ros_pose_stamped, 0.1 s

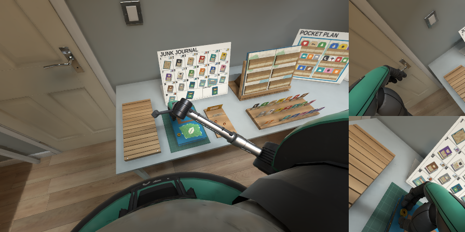R 448 -106 21, 0 -1 -100, 100 -2 0, 20, tips 15 29 124, 23 64 125, 6 64 125, -10 43 57, -22 42 51. L 406 274 507, 0 0 -100, -100 0 0, 96, tips 15 12 123, 21 -106 124, 4 -106 125, -13 -107 122, -28 -104 102. Base. Head -14 54. Camera 82 -18 579, 54 -14 -83, -25 -97 1
right_pose: {position: {x: 0.4480, y: -0.1064, z: 0.0210}, orientation: {x: 0.713, y: 0.701, z: -0.004, w: 0.002}}
right_gripper: {position: 0.0199}
right_thumb: {thumb_x: 0.0145, thumb_y: 0.0292, thumb_z: 0.1237}
right_index: {index_x: 0.0233, index_y: 0.0644, index_z: 0.1252}
right_middle: {middle_x: 0.0059, middle_y: 0.0637, middle_z: 0.1251}
right_ring: {ring_x: -0.0099, ring_y: 0.0427, ring_z: 0.0569}
right_little: {little_x: -0.0217, little_y: 0.0416, little_z: 0.0511}
left_pose: {position: {x: 0.4063, y: 0.2742, z: 0.5069}, orientation: {x: 0.707, y: -0.707, z: -0.001, w: 0.001}}
left_gripper: {position: 0.0960}
left_thumb: {thumb_x: 0.0151, thumb_y: 0.0120, thumb_z: 0.1231}
left_index: {index_x: 0.0211, index_y: -0.1057, index_z: 0.1242}
left_middle: {middle_x: 0.0040, middle_y: -0.1062, middle_z: 0.1253}
left_ring: {ring_x: -0.0125, ring_y: -0.1069, ring_z: 0.1215}
left_little: {little_x: -0.0281, little_y: -0.1044, little_z: 0.1022}
base: {forward: 0.0000, left: 0.0000, turn_left: 0.000}
head: {pan: -0.249, tilt: 0.947}

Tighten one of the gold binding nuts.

right_pose: {position: {x: 0.4489, y: -0.1074, z: 0.0217}, orientation: {x: 0.537, y: 0.844, z: 0.000, w: 0.001}}
right_gripper: {position: 0.0204}
right_thumb: {thumb_x: 0.0148, thumb_y: 0.0294, thumb_z: 0.1244}
right_index: {index_x: 0.0233, index_y: 0.0646, index_z: 0.1252}
right_middle: {middle_x: 0.0059, middle_y: 0.0653, middle_z: 0.1251}
right_ring: {ring_x: -0.0099, ring_y: 0.0397, ring_z: 0.0609}
right_little: {little_x: -0.0217, little_y: 0.0406, little_z: 0.0541}
left_pose: {position: {x: 0.4065, y: 0.2741, z: 0.5069}, orientation: {x: 0.707, y: -0.707, z: -0.001, w: 0.000}}
base: {forward: -0.0002, left: -0.0001, turn_left: 0.000}
